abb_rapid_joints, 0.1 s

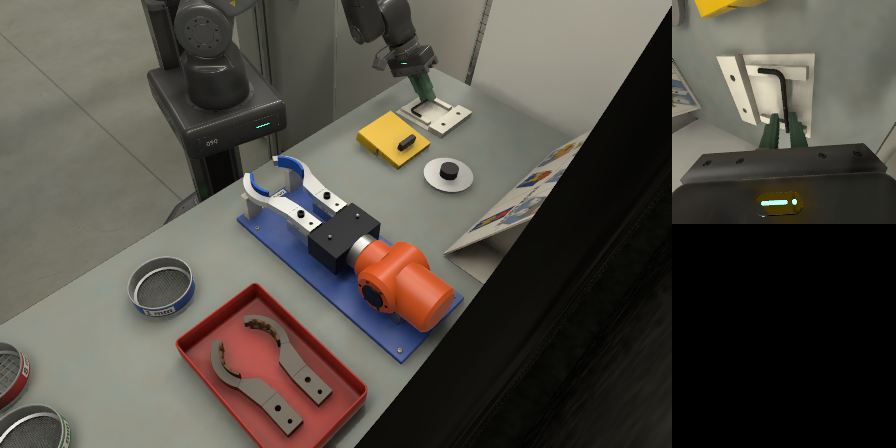R joints -64 46 114 -122 18 77, 306 445 24, 44 31 -84, -83 -21 -52, 13. Torso joints 436. Base. Camera 1059 -277 723, -55 34 -76, 51 86 2
MoveAbsJ [-63.7,46.2,114.2,-122.5,18.0,76.5], vmax, fine, tool0;
g_MoveTo 13.3;
Set_torso [436.4];
Set_base [0.0,0.0,0.0];

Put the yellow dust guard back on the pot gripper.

MoveAbsJ [-63.9,45.6,114.7,-121.8,18.0,76.1], vmax, fine, tool0;
